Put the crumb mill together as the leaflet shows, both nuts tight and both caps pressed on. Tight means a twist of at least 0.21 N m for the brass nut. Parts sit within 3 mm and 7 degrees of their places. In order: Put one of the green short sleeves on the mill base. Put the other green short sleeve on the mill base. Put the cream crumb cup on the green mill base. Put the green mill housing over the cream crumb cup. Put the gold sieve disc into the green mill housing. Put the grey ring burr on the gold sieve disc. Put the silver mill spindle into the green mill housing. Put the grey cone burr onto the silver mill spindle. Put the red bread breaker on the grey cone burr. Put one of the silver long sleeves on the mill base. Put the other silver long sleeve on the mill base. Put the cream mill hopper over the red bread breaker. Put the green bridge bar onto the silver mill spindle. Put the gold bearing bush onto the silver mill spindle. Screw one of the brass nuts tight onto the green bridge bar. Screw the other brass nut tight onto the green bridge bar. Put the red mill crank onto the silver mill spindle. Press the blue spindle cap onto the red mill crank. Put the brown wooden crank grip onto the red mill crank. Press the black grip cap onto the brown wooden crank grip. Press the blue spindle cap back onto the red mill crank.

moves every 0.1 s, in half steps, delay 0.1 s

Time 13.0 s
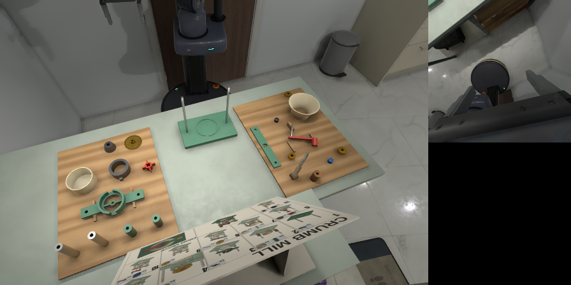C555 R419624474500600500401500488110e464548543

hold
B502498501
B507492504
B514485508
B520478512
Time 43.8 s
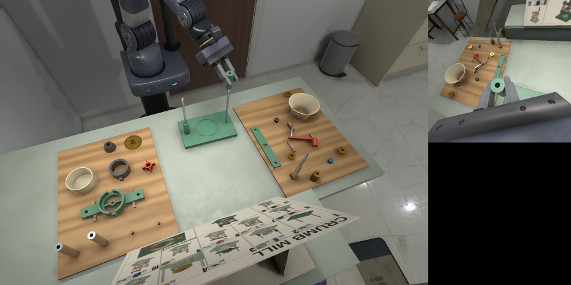C555 R517632397554569451433499426022e433546474

R499522498
R500534500
R498546501
R498554501
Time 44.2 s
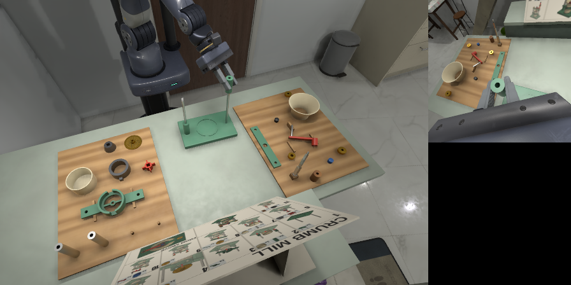C555 R517638397554569451433499426022e435547471

R500558500
R499558498
R497556500
R498556501
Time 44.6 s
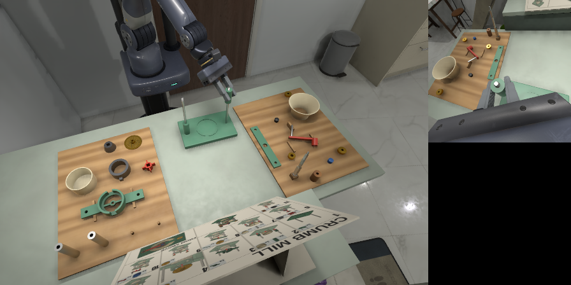C555 R517650397554569451433499426022e442549465

R498556501
R498556501
R498556501
R498556501
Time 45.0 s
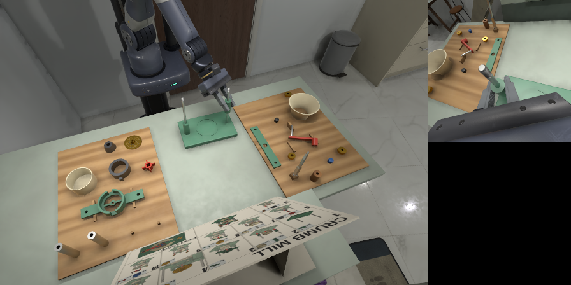C555 R517663397554569451433500426022e451553458

R497552503
R496542501
R496530501
R497518500
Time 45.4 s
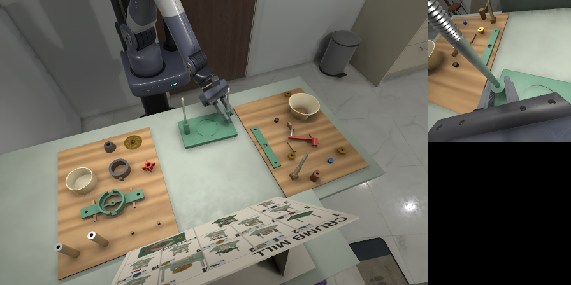C555 R517675397554569451433500426022e458558451

R497512500
R497504500
R497502500
hold
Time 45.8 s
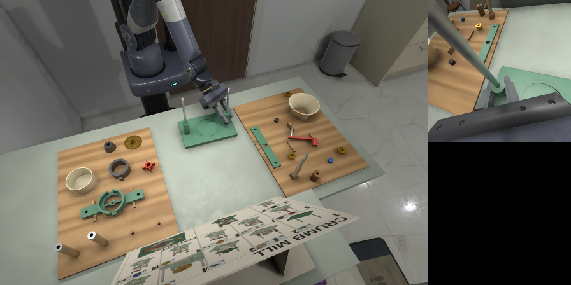C555 R517678397554569451433500426022e461560448

hold
hold
R498498501500500500524
hold
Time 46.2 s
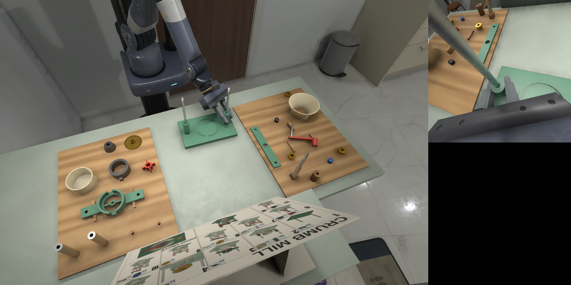C555 R517678397554569451433500426023e461560448

hold
hold
hold
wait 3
R496496501
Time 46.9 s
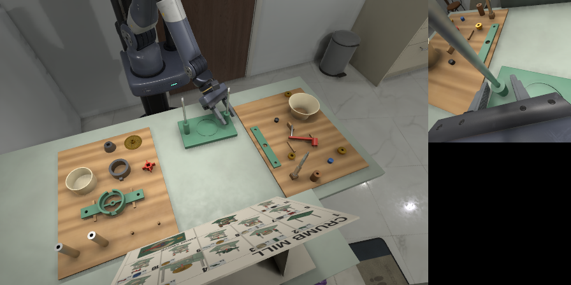C555 R517678397554569451433499426046e461560448

R492492507
R483482514
R477472522
R471464525
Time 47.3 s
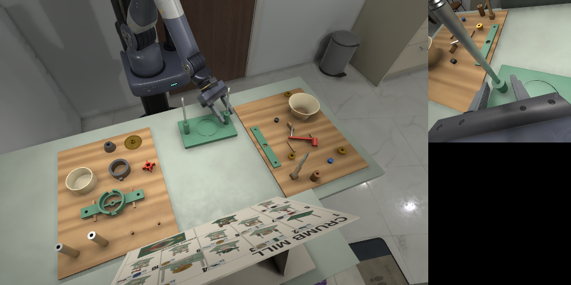C555 R515675399554569451433499426046e459558450

R468462525
R468458525500502500500
R467454523501502502504
R465446514509504508500
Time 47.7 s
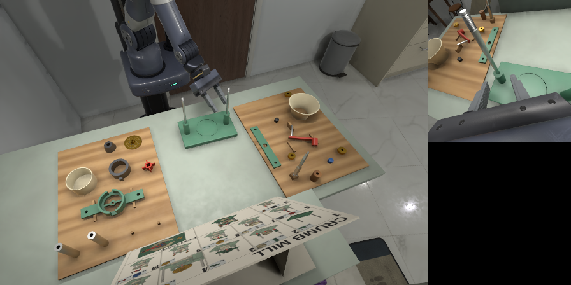C555 R508667405553569451433499426046e449552459

R464436507515504514506
R463426503519506518500
R462426499520508520505
R461422497521508521500
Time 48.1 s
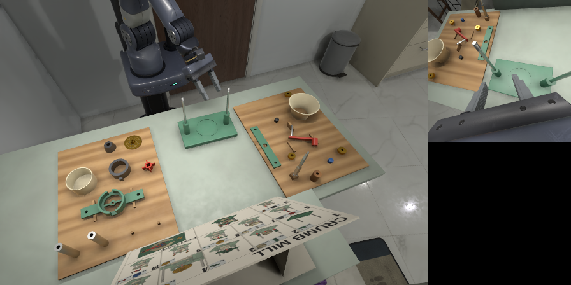C555 R501652407543579457430500429058e434547472

R458420497521508521505
R450434488520508520500
R439452476520510520508
R425472462518512521500
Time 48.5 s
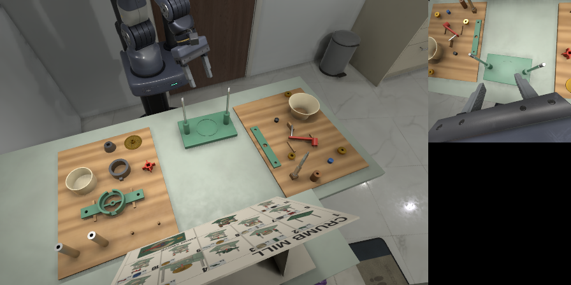C555 R490637405528590468426500433068e425546481

R411488452517512520508
R406494446517512517500
R409494444517512517508
R409494444520512517500
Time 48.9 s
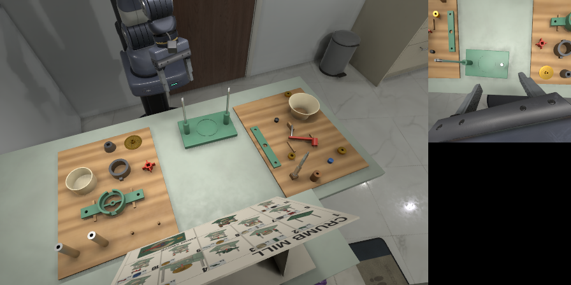C555 R469633393512597481420498441087e427546476

R410498445519512516504
R418510444515510511500
R421522442509508508500
R423532442507506505500
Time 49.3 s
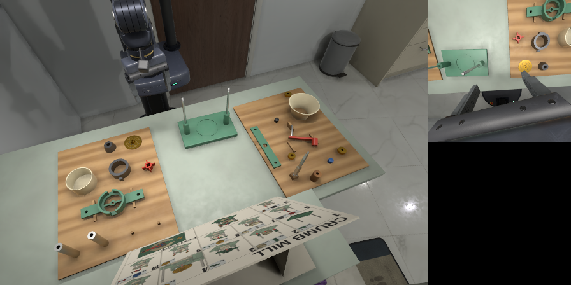C555 R453634383504600491416498446091e429547466

R423538442503504503503
R426536439501502502500
R426534439
R425536438503500503500
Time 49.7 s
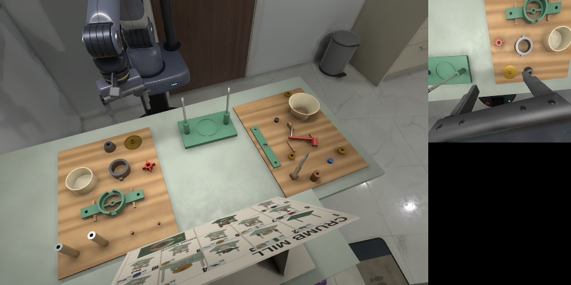C555 R435643368502600494414499448094e427552449

R425536438503500503503
R426538439501498502500
R427540444501496502500
R429538445501496502500
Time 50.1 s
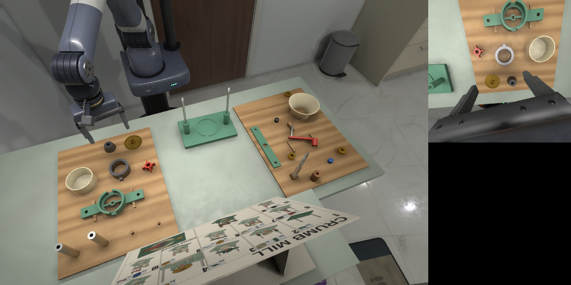C555 R421650356501600497415499447097e424557438

R429536442501496502503
R431534441501496502500
R431536441501494502500
R433536444501492502500
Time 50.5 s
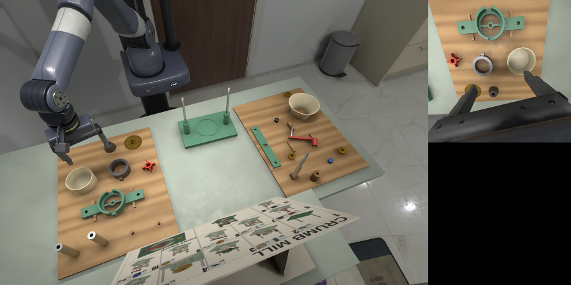C555 R403659342501600499417500444100e415570420

R440532452501494502500
R458534467501496502500
R477538486500498500504
R490540495
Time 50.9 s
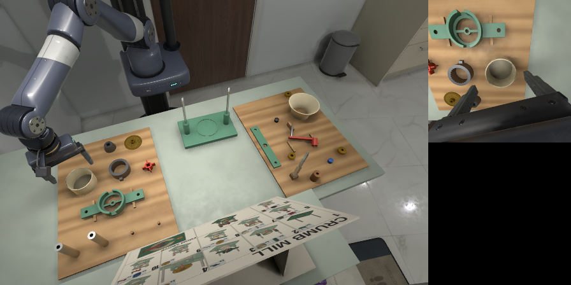C555 R394666334500600501419500441100e410579412

R496540501
R500540503498500501497
R500536503
R501534502
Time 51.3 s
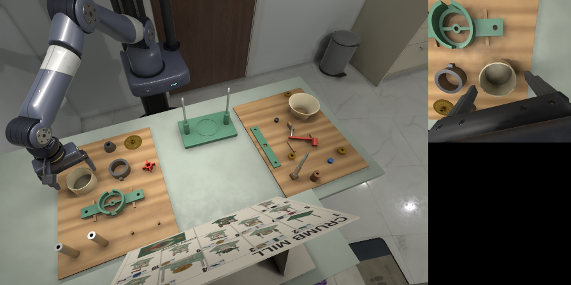C555 R393675334500600500419500441101e409582410

R501532502
R501522502
R500508503
R500502503
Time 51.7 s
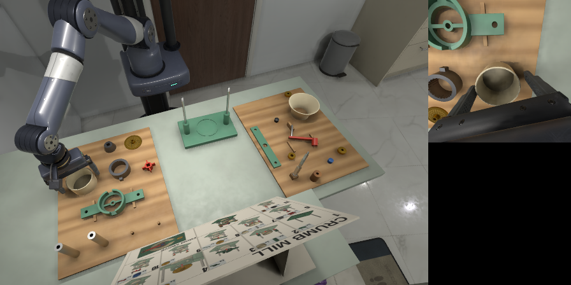C555 R393682334500600500419500441101e409585408

hold
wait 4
R503498503
hold
hold
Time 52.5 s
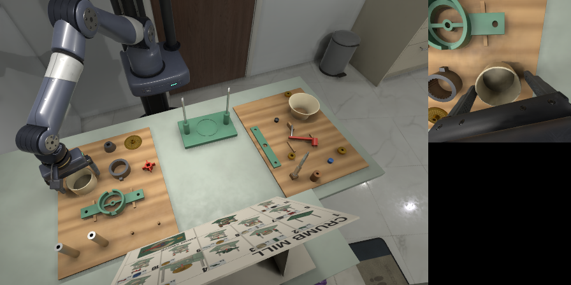C555 R393682334500600500419500441101e409585408

hold
R500498503500500500496
hold
R498498501500500500496
hold
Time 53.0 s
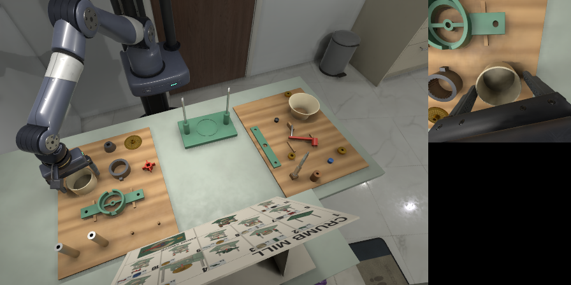C555 R393682334500600500419500441094e409585408

R500498503500500500496
hold
R501498502500500500496
hold
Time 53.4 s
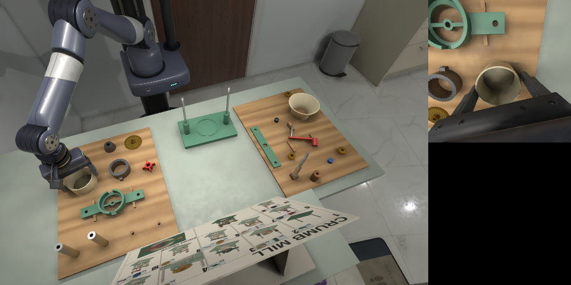C555 R393682334500600500419500441090e409585408

R498498501500500500496
R498498501
R500498503500500500496
R501498502
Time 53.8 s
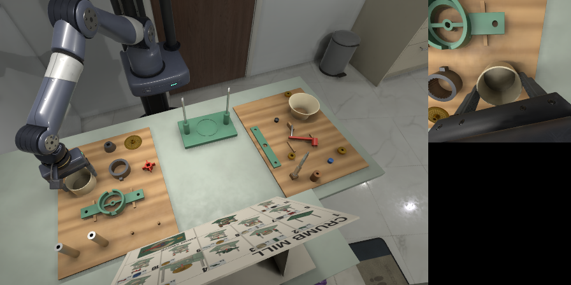C555 R393682334500600500419500441082e409585408

R501498502500500500496
hold
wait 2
R500494503
R500488503
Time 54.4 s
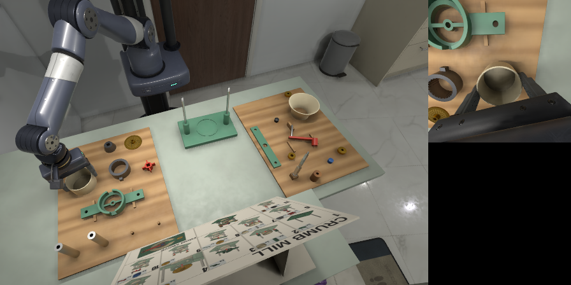C555 R393682334500600500419500441081e409585408

R500472503
R500456503
R505448506
R515446511500498500500
